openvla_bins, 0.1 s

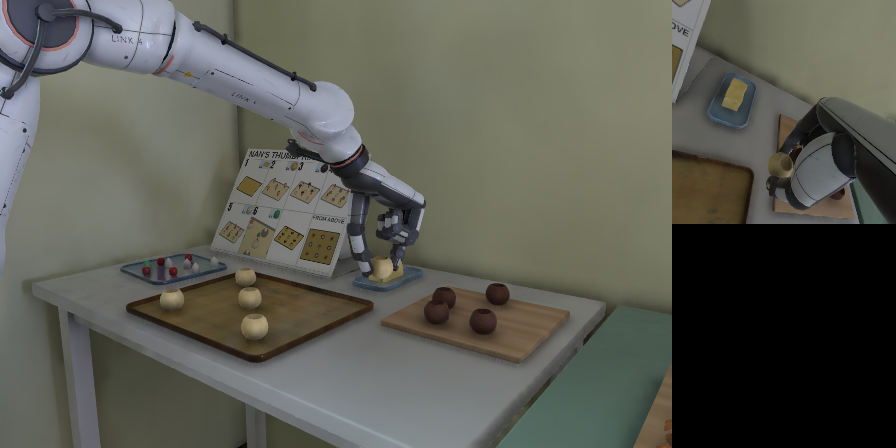R 81 69 957, 2 98 19, 83 -12 54, 21, tips 21 37 176, 21 94 178, 9 64 89, -14 60 80, -31 60 73. Base. Camera 343, -1 -98 -19

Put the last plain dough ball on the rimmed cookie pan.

111 130 131 127 126 127 10 128 128 128 128 128 128 128 128 128 128 128 128 128 128 128 128 128 128
